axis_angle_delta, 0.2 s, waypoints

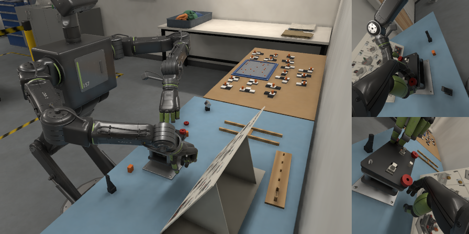R 582 -115 58, 0 0 -100, 11 99 0, 29, tips 15 25 125, 24 69 126, 6 69 126, -10 40 66, -21 39 60. L 454 1 132, 1 0 -100, -42 91 0, 20, tips 15 -29 125, 24 -65 126, 6 -64 126, -10 -40 66, -21 -39 60. Base. Camera 930 -748 673, -43 75 -50, 87 49 -2

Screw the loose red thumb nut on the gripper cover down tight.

right position: 0.0 0.0 0.0; rotation: -0.24 -0.03 -0.97 0.8; thumb: 0.0 0.0 0.0; index: 0.0 0.0 0.0; middle: 0.0 0.0 0.0; ring: 0.0 0.0 0.0; little: -0.1 0.0 0.0
left position: 0.0 0.1 0.0; rotation: 0.34 0.36 -0.87 0.1; gripper: 0.3; thumb: 0.1 -1.7 -0.6; index: -0.1 1.0 -0.3; middle: 0.0 0.7 -0.4; ring: 0.0 0.0 -0.5; little: 0.1 0.0 -0.3
base: 0.0 0.0 0.0
